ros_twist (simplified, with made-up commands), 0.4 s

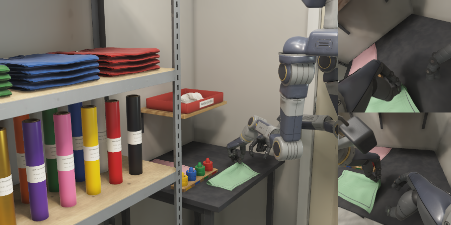R 381 -145 827, 0 62 -79, 100 1 0, 50, tips 15 14 124, 23 79 125, 6 79 125, -10 40 66, -21 39 60. L 448 -51 810, 0 -8 -100, -100 -1 0, 0, tips 16 -33 124, 23 -44 123, 8 -47 126, -10 -41 57, -22 -41 52. Base. Camera -461 1659 1490, 59 -77 -22, -80 -61 -2

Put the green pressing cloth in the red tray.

right_twist: {linear: {x: 0.000, y: 0.000, z: 0.000}, angular: {x: 0.00, y: 0.00, z: 0.00}}
right_gripper: {position: 0.049}
right_thumb: {thumb_x: 0.000, thumb_y: 0.000, thumb_z: 0.000}
right_index: {index_x: 0.000, index_y: 0.000, index_z: 0.000}
right_middle: {middle_x: 0.000, middle_y: 0.000, middle_z: 0.000}
right_ring: {ring_x: 0.000, ring_y: 0.000, ring_z: 0.000}
right_little: {little_x: 0.000, little_y: 0.000, little_z: 0.000}
left_twist: {linear: {x: -0.024, y: 0.011, z: 0.082}, angular: {x: -0.28, y: -0.01, z: -0.01}}
left_gripper: {position: 0.000}
left_thumb: {thumb_x: 0.000, thumb_y: 0.000, thumb_z: 0.000}
left_index: {index_x: 0.000, index_y: 0.000, index_z: 0.000}
left_middle: {middle_x: 0.000, middle_y: 0.000, middle_z: 0.000}
left_ring: {ring_x: 0.000, ring_y: -0.003, ring_z: -0.002}
left_little: {little_x: 0.000, little_y: 0.000, little_z: 0.000}
cmd_vel: {linear: {x: 0.000, y: 0.000}, angular: {z: 0.000}}
